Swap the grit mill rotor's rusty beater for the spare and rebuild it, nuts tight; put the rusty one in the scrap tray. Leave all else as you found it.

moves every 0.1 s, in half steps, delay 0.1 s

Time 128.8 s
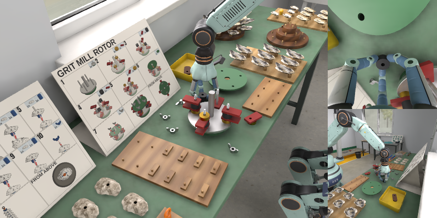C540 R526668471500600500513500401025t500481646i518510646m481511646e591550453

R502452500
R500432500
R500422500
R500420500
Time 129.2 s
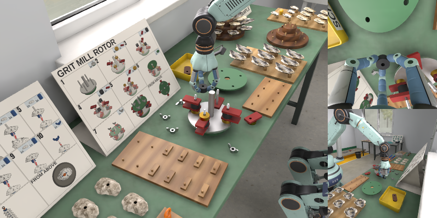C540 R527653471500600500514500401025t500481646i518510646m481511646e596544451

R500418500
R498420500
R504432489500512498500
R516454465500532498500
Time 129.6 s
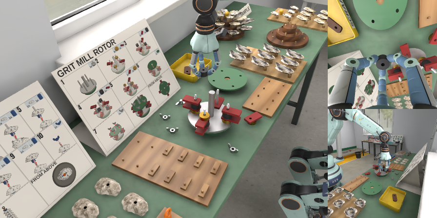C540 R527638470500600500510500401025t500481646i518510646m481511646e602538449

R526474439500550500500
R534490421500562500500
R534506421500564500500i487494494
R529522432500554498500
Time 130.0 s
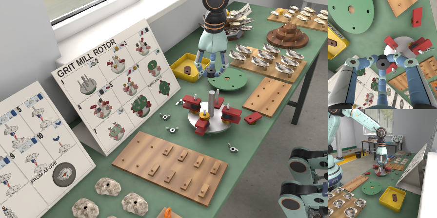C540 R534636453500600501464501407025t500481646i518510646m481511646e609531443

R521530454498538498500
R509530478498520500500
R501522494
R500512500
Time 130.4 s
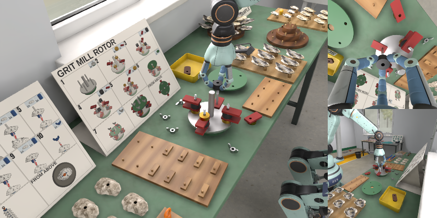C540 R536641449500600500452500413025t500481646i518510646m481511646e609531442

hold
hold
Rt500509497i486495494
hold
hold
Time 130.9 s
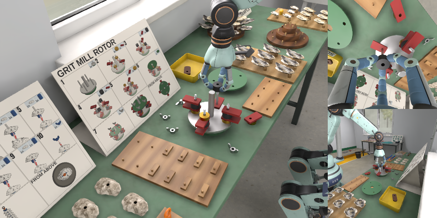C540 R536642449500600500452500412025t500481646i518510646m481511646e608532442

R504504501
R506508501
R504508501
R500508500
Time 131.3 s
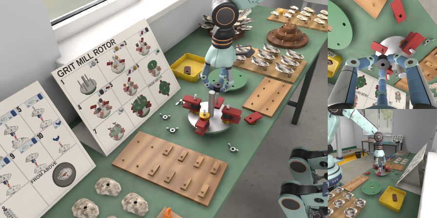C540 R537643449500600500452500412025t500481646i518510646m481511646e608532442

R500506500
hold
hold
R500500500
hold
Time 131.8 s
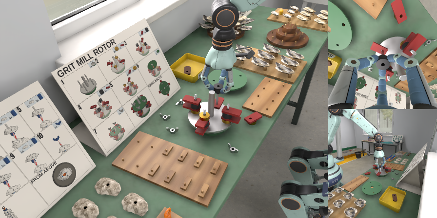C540 R537644449500600500452500412025t500481646i518510646m481511646e608532442

hold
R503506504494500503500
R503512506491500506500
R503516506492500503500
R500522502
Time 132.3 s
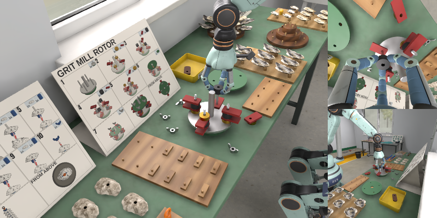C540 R537646450497600495452494413025t500482646i517511646m481511646e608532443

R500532498504500497500
R497540496508500497500
R497540496508500497500
R500536498
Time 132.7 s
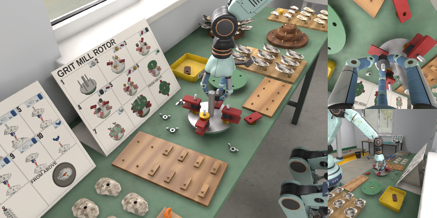C540 R537654449500600499452499412025t500482646i517511646m481511646e604535443

R500528500502500500500
R500518500
R500510500
hold
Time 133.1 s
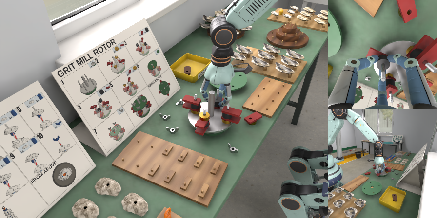C540 R537658449500600500452500412025t500482646i517511646m481511646e601537443

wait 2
Rt500504498i493496497m508496497
Rt500500501i499500500m501500500
Rt500498500i502501500m498501500
Rt500496500i503503500m496502500
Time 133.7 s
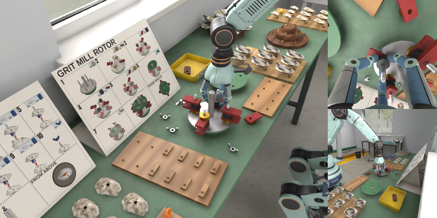C540 R537658449500600500452500412028t500480647i519511647m479512647e601537443

Rt500488499i509505499m491505499
Rt500486500i511506500m489507500
Rt500490500i509504500m494504500
hold
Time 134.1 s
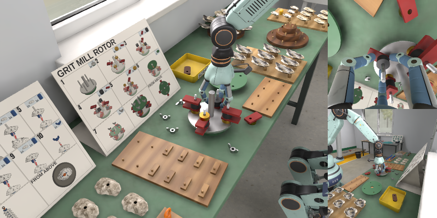C540 R537658449500600500452500412048t500468646i527516646m471517646e601537443

Ri501500500
hold
R500488500
R500468500
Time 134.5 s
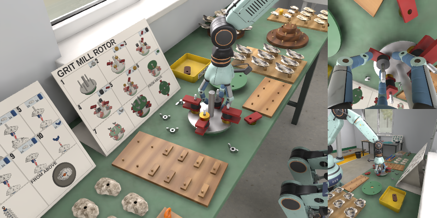C540 R537656449500600500452500412052t500466646i529517646m471517646e602537443

R500444500
R500426500
R508418497500494498500
R519420491500482498500
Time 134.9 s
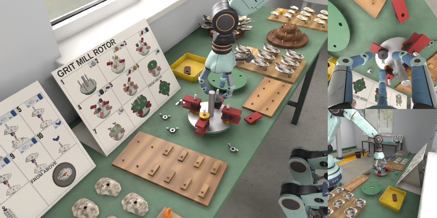C540 R537642449500600500453500412052t500466646i529517646m471517646e609531442

R538440484500462500500
R560472472500440500500
R575494465500426498500
R577500463500422498500
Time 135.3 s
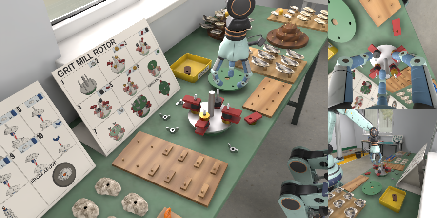C540 R551635443500600500500500400052t500466646i529517646m471517646e621524439

R577502463500422500500
R577502465500422500500
R562516471500438498500
R536542484500464498500
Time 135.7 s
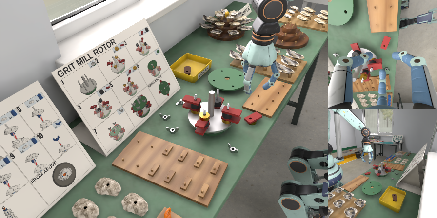C540 R565636436500600500545500411052t500466646i529517646m471517646e633519438

R513562494500484498500
R504568497
R500568500
R500570502
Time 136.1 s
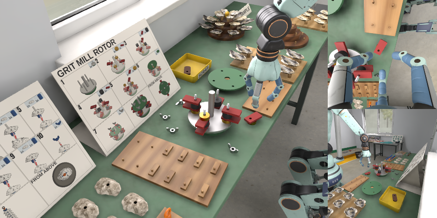C540 R567652435501600500552500414052t500466646i529517646m471517646e624522438

R500560500
R500546500
R502528500
R502512500
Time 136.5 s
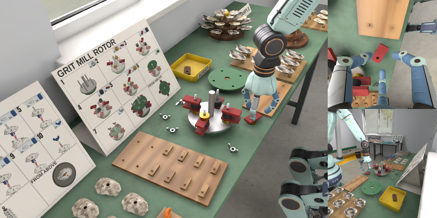C540 R567661436501600500551500414052t500466646i529517646m471517646e616527438

hold
hold
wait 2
R498514500500498500500
R496528503500496500500
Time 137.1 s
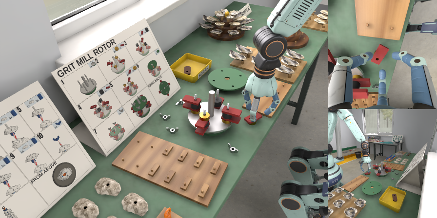C540 R567661435500600500552500414052t500466646i529517646m471517646e615527438

R498530502
R500526502
hold
R500504500
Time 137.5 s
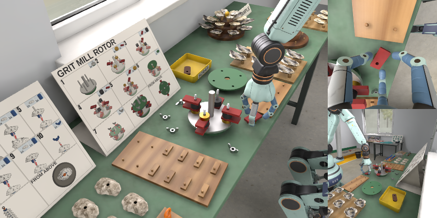C540 R567667436501600500553500415052t500466646i529517646m471517646e610530439

hold
hold
Rt500511500i490494500m509494500
Rt500512500
Rt500512500i490494500m510494500
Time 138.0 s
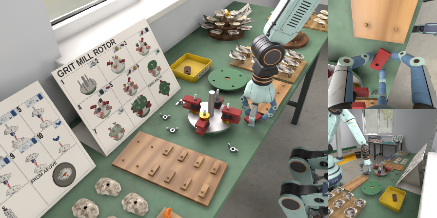C540 R567667436500600500553500415039t500473647i524514647m476514647e610530439

Rt500501499i499499499m501500499
Rt500505497i495496497m504496497
R500502500t500509495i490492494m508493495
Rt500511495i489491494m510492495
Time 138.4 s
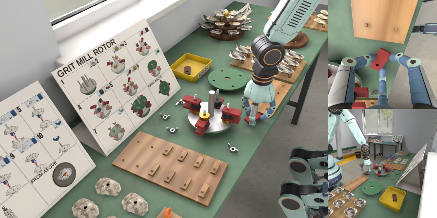C540 R567667436500600500553500415034t500474646i520513646m479513645e610530439

Rt500512496i490491495m509492496
Ri493491496m506493497
Ri495491497m504493498
R500488500i496491497m503493498
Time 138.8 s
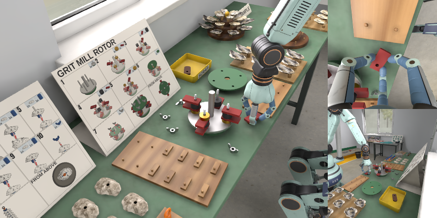C540 R567667436500600500553500415030t500474647i517512645m483512644e610530439

R500468498
R502446498
R500426500i497490497m503492498
R500414500
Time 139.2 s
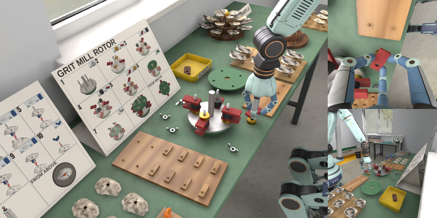C540 R567654436500600500553500415030t500473647i518512645m483511644e619525438

R500412500
R496416503500498500500t500513495m501492498
R489418506500494500500
R466438518500482500500i498490498
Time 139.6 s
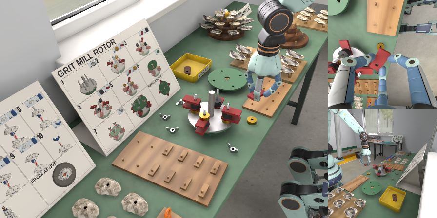C540 R565636437499600500556500417030t500473647i518511645m482511645e632519438

R435470537500466498500
R413496549500454498500
R407502550500450500500m500492498
R416510544500456502500
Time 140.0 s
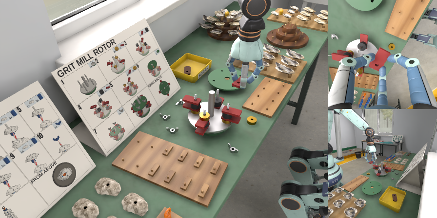C540 R549634445501600500578499437030t500473647i518511645m483511644e621524440

R437528535500466502500
R460540525502478502500
R482538511
R496526503500498502500
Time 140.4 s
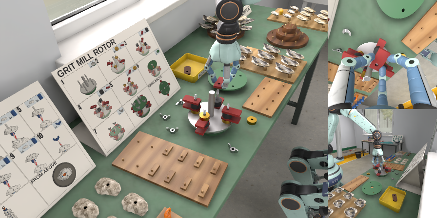C540 R539642451500600500587500451030t500473647i518511645m482511644e611530442

R502512500
R502504500
Rt500515494m499492499
hold
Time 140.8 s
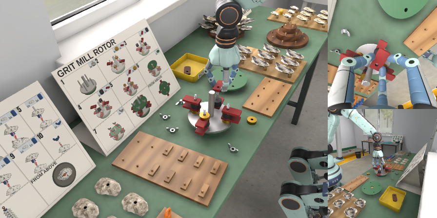C540 R540643451500600500587500451030t500473647i518511645m482511645e610530442

hold
R500502500500504500500
R500506500500506500500
R500510500
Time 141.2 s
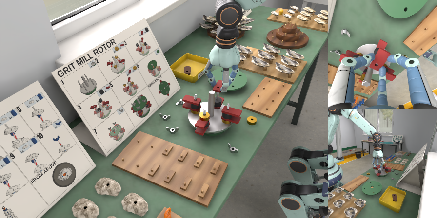C540 R540644451500600500586500449030t500473647i518511645m482511645e610531442

R500510500
R500506500
hold
hold
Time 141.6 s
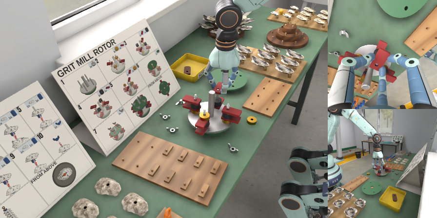C540 R540645451500600500586500449030t500473647i518511645m482511645e609531442

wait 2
R496504501497500494500
R492508503494500491500
R494516503495500493500
R498522500
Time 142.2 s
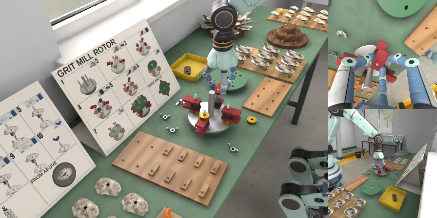C540 R539648451505600497586494449030t500473647i518511645m482512645e606534443

R500530498503500504500
R502530498505500507500
R502526498505500507500
R502518500503500506500
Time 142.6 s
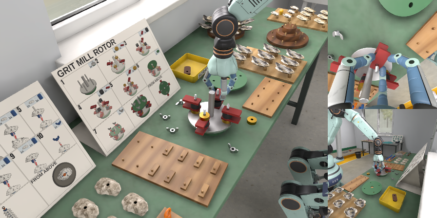C540 R540654451501600500586499449030t500473647i518511645m482511645e605535443

R500510500
hold
hold
Rt500511496i497495498m501496499
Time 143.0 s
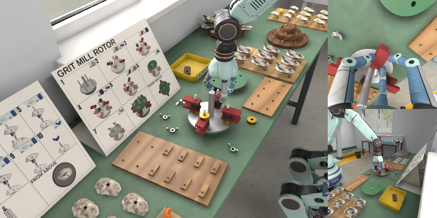C540 R539654451500600500586500449030t500473647i518511645m482511645e605535443

Rt500504499i499498500m500498500
Rt500499500i501500500m499500500
Rt500496500i503501500m497501500
Rt500496500i505501500m495502500
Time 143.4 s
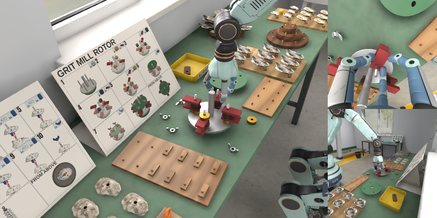C540 R539654451500600500586500449033t500471647i519513646m482513645e605535443

Rt500497500i504501500
Rt500499500
Rm499500500
Ri503501501m498501501
Ri504502501m497501501
R500498500m496501501
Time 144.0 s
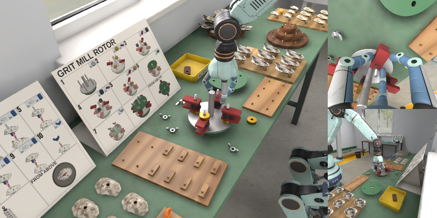C540 R539654451500600500586500449042t500469647i524514646m477515646e605535443

R500478500
R500456500
R500432498i501500500
R505422495500504500500
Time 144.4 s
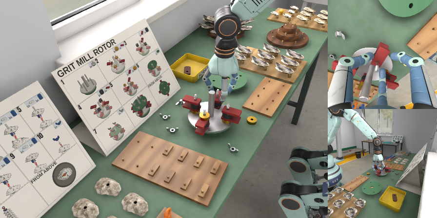C540 R540648451500600500586500449045t500469647i526515647m474515646e609531442

R530432483500518500500
R558452468500534498500
R576474457500544498500
R585492451500552498500
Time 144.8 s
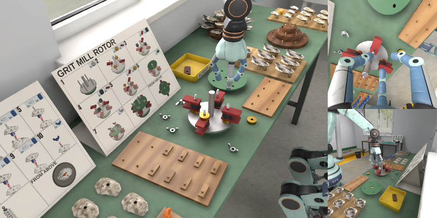C540 R550635445500600500573501432046t500469647i527515647m474515646e622523440

R583508452500550498500
R570518458500542498500
R540538475500524498500
R515560491
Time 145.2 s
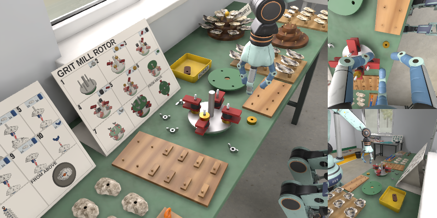C540 R564637437500600501550501414046t500469647i527515647m474515646e630520438

R500570500
R498572500498500500500
R500572500
R500568500
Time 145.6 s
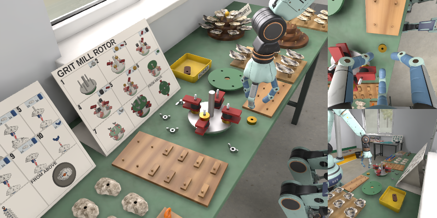C540 R564654436500600500549499413046t500469647i527515647m474515646e619525438

R500554500
R502540500
R502520500
hold
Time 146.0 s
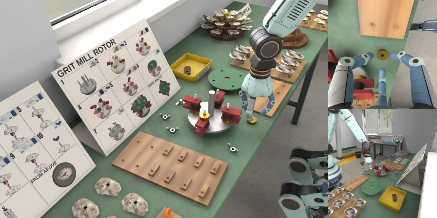C540 R565663436500600500549499413046t500469647i527515647m474515646e613528439

R500500502
hold
hold
hold
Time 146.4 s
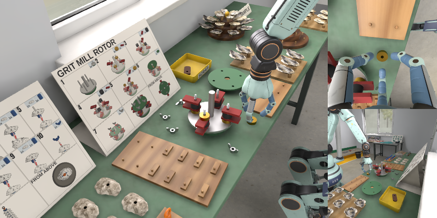C540 R565663436500600500549500413046t500469647i527515647m474515646e613528439

R500514500
R500528502
R500530502
R500526502
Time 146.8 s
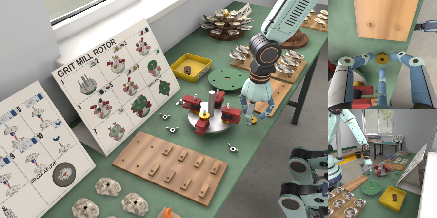C540 R565668437500600500549500413046t500469647i527515647m474515646e609531439

R500516500
hold
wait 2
Rt500506500i495497500m504498501
Rt500512500i490494500m509495501
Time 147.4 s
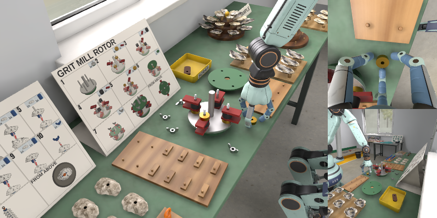C540 R565670437500600500549500413045t500469647i526515647m474515646e608532439

Rt500512500i490494500m510494500
Rt500502499i497499499m503498499
R500500502t500505498i493496497m508495497
R500482502t500509496i488494494m512493494
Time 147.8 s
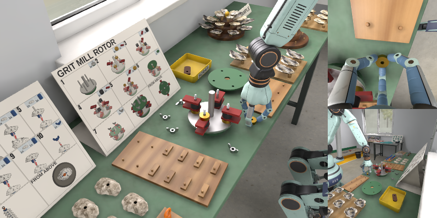C540 R565670437500600500549500413029t500478646i519511646m480511646e608532439

R500460500t500511496i487493494m514492494
R502436498
R500422500i488493494
R500414500m512493494
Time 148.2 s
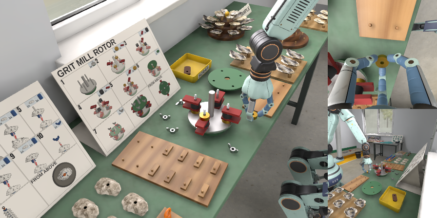C540 R565659437500600500549500413026t500479646i518510646m482510646e618526439

R500416500
R500416500
R494422501500504500500
R473444511500528500500
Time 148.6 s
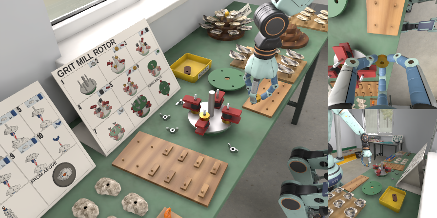C540 R565641437500600500549500413025t500479646i518510646m482510646e631520438

R447468523500552498500
R430488532500568498500
R424498533500576500500
R426500533500578500500
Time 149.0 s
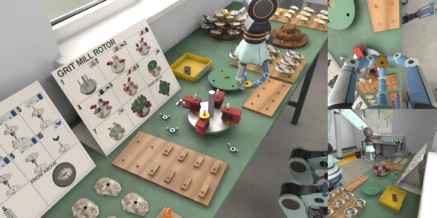C540 R553635442500600500510500401025t500479646i518510646m482510646e623523439

R428502530500576500500
R436516527502564500500
R449530523502550502500
R470534513500530502500
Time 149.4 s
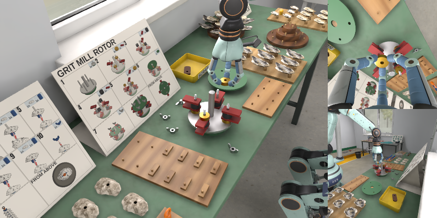C540 R537638448501600500456501410025t500479646i518510646m482510646e611530441

R491532506
R500520500500502502500
hold
hold
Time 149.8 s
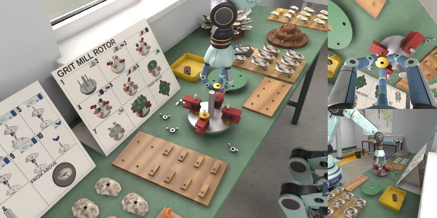C540 R536643449500600500451500413025t500479646i518510646m482510646e608532442

hold
hold
R502502500
R502506498
R500508498
